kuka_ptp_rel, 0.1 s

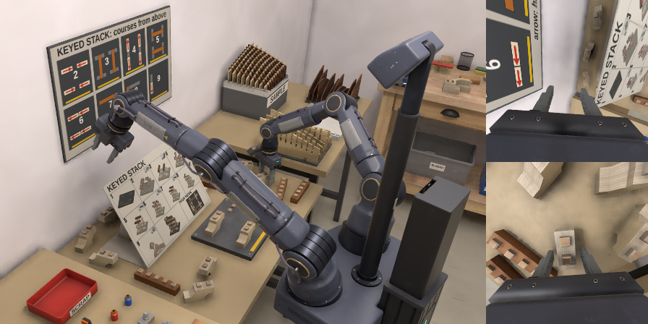R joints 17 56 11 70 -36 57 -69, 587 -299 30, 0 0 -100, 98 -20 0, 52. L joints 4 51 6 26 -31 72 -80, 737 354 341, 49 14 -86, -83 -24 -51, 52. Torso joints 505. Base. Camera -399 1062 1105, 54 -66 -52, -75 -66 6

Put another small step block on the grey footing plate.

R: PTP_REL {A1 -0.02, A2 0.09, A3 -0.01, A4 -0.07, A5 -0.01, A6 -0.02, A7 0.01}
